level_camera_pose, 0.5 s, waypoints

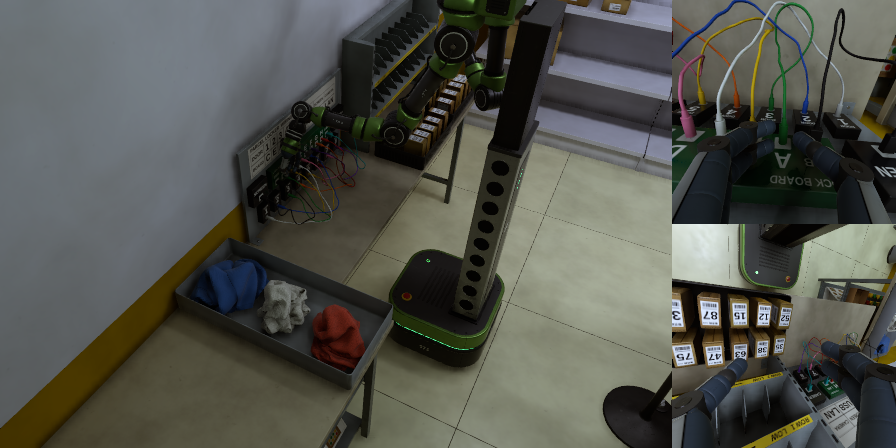R 435 1127 2190, -31 88 -36, -21 -43 -88, 80, tips 0 -49 146, 12 48 147, -12 48 147. L -166 1264 1710, -10 99 6, -48 0 -88, 18, tips 0 18 146, 12 -17 147, -12 -17 146. Base. Camera 1490, 1 67 74, 100 -1 0
R609782797469588464479457412080t500500500i500500500m500500500 L459816677490599506452500412018t500500500i500500500m500500500 B500500500

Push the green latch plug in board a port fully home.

L457823678490599506452500412018 B500501500
